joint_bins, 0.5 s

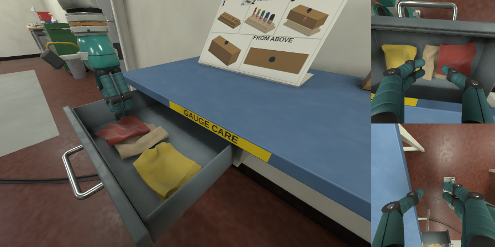R joints 62 124 -57 136 109 -69 -148, 273 -402 985, 1 0 -100, -100 0 -1, 36, tips 0 -27 146, 12 26 146, -12 26 147. L joints 48 113 -65 137 89 -53 -49, 258 384 862, -1 -7 -100, -1 100 -7, 32, tips 0 25 146, 12 -24 146, -12 -24 146. Torso joints 465. Base. Head 46 36. Camera 168 63 1030, 57 58 -58, 72 -70 0

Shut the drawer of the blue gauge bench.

128 128 128 128 128 128 128 74 128 128 128 128 128 128 128 128 128 129 155 121 127 169 143 83 64 128 128 128 128 128 128 128 128 128 128 128 128 128 128 128
